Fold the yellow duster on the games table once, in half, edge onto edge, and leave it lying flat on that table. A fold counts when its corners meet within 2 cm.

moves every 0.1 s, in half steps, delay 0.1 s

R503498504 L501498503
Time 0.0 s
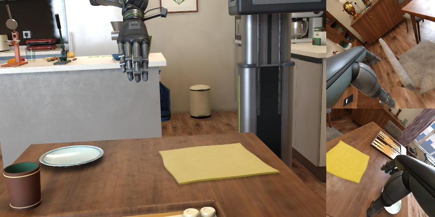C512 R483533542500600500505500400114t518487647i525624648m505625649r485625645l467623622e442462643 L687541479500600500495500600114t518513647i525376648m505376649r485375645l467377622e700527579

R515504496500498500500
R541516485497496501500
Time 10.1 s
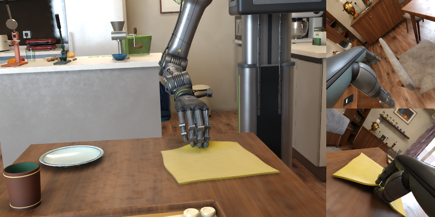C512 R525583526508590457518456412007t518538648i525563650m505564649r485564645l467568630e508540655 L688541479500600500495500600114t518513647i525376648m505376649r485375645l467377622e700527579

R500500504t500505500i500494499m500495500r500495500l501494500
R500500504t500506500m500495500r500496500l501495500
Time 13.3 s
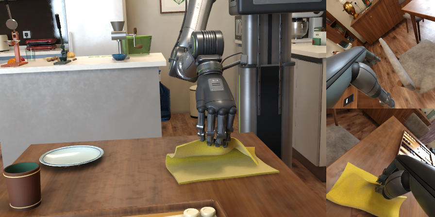C512 R534570484498599516510516402000t517544648i523561650m506557649r485558645l468560630e519531582 L688541479500600500495500600114t518513647i525376648m505376649r485375645l467377622e700527579

R510548458
R505544476
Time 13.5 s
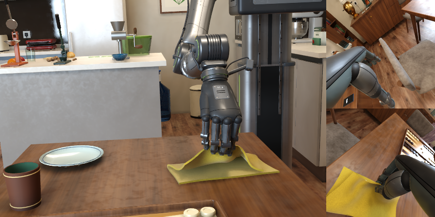C512 R536574477498598520510520402000t517544648i523561650m506557649r485558645l468560630e522527575 L688541479500600500495500600114t518513647i525376648m505376649r485375645l467377622e700527579

R504538488
R500524496
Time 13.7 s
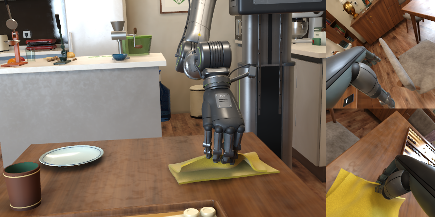C512 R536578474498598520510520403000t517544648i523561650m506557649r485558645l468560630e524526573 L688541479500600500495500600114t518513647i525376648m505376649r485375645l467377622e700527579

hold
hold
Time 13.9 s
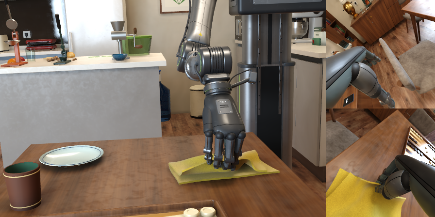C512 R536581473498598520510520403000t517544648i523561650m506557649r485558645l468560630e524526573 L688541479500600500495500600114t518513647i525376648m505376649r485375645l467377622e700527579

hold
hold
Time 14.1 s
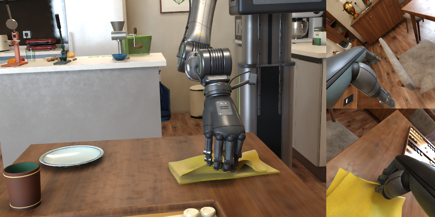C512 R536581473498598519510519402000t517544648i523561650m506557649r485558645l468560630e524526573 L688541479500600500495500600114t518513647i525376648m505376649r485375645l467377622e700527579

Rt504531487i500482493m500494496r499503500l499502500
Rt502510495i501500498m499509499r500509500l497513501
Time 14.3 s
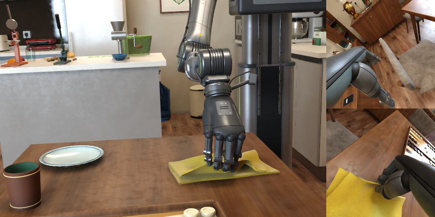C512 R536581473498598519510519402000t517544648i524561650m506557649r485558645l468560630e524526573 L688541479500600500495500600114t518513647i525376648m505376649r485375645l467377622e700527579

Rt500487499i501518500m499525500r499527501l498522501
Rt500477500i499526499m500529500r499532501l500524500
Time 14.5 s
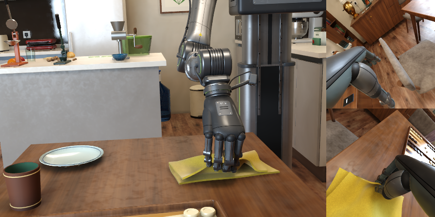C512 R536581473498598519510519402000t518545647i526564650m505563649r485563645l465567631e524526573 L688541479500600500495500600114t518513647i525376648m505376649r485375645l467377622e700527579

Rt500472501i499526499r500522499l501516499
Rt500485501i500514499m500511500r501509499l501510499
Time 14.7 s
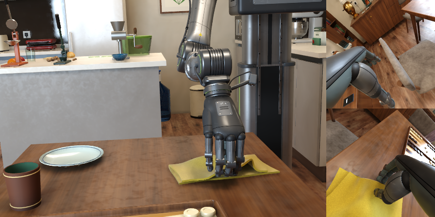C512 R536581473498598519510519402035t518530648i525582650m505584649r484587646l466584631e524526573 L688541479500600500495500600114t518513647i525376648m505376649r485375645l467377622e700527579

Rt500496500l501507499
hold
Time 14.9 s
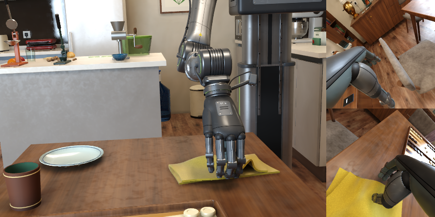C512 R536581473498598519510519402052t518520648i525590649m505589649r485590645l466589630e524526573 L688541479500600500495500600114t518513647i525376648m505376649r485375645l467377622e700527579

Ri500499501
hold
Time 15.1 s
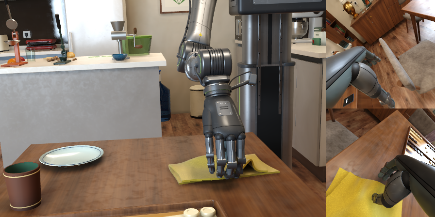C512 R536581473498598519510519402051t518521648i525590649m505590649r485591645l467592630e524526573 L688541479500600500495500600114t518513647i525376648m505376649r485375645l467377622e700527579

Ri500499500
hold
hold
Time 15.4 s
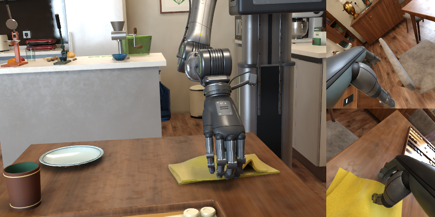C512 R536581473498598519510519402050t518521648i525589649m505590649r485591645l467593630e524526573 L688541479500600500495500600114t518513647i525376648m505376649r485375645l467377622e700527579

R502496501
R501494498
R501492498
R501488498
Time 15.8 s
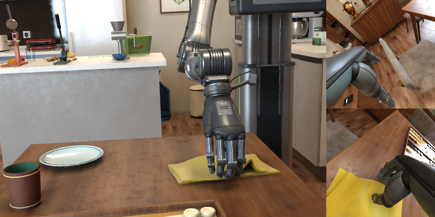C512 R536581473498598519510519402050t518521648i525589649m505590649r485591645l467593630e525526573 L688541479500600500495500600114t518513647i525376648m505376649r485375645l467377622e700527579

R501480498
R501468498
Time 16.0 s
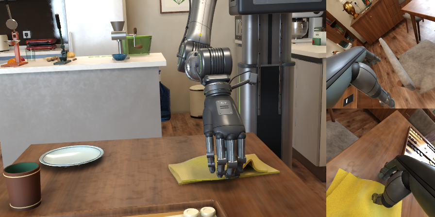C512 R536581473498598519510519402050t518521648i525589649m505590649r485591645l467593630e525526572 L688541479500600500495500600114t518513647i525376648m505376649r485375645l467377622e700527579

R501456503496500500500
R499448506489500499500
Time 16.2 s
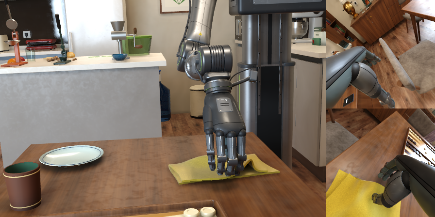C512 R536579472498598519510519402050t518521648i525589649m505590649r485591645l467593630e524526572 L688541479500600500495500600114t518513647i525376648m505376649r485375645l467377622e700527579

R498446513480500499500
R498454517477500497500
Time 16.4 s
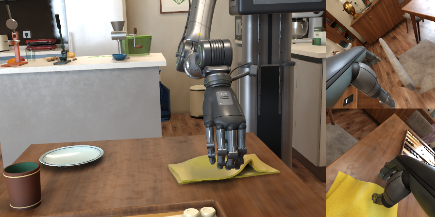C512 R536575472498599517510517402050t518521648i525589649m505590649r485591645l467593630e523526573 L688541479500600500495500600114t518513647i525376648m505376649r485375645l467377622e700527579

R499466520477500497500
R498478517481500497500
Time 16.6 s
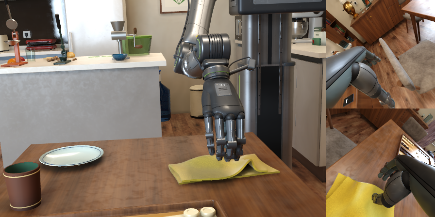C512 R536570473498600510510510401050t518521648i525589649m505590649r485591645l467593630e521528577 L688541479500600500495500600114t518513647i525376648m505376649r485375645l467377622e700527579

R499488511
hold
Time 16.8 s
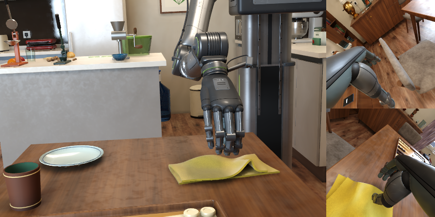C512 R536568474499600503510503401050t518521648i525589649m505590649r485591645l467593630e520530581 L688541479500600500495500600114t518513647i525376648m505376649r485375645l467377622e700527579

R502496501
hold
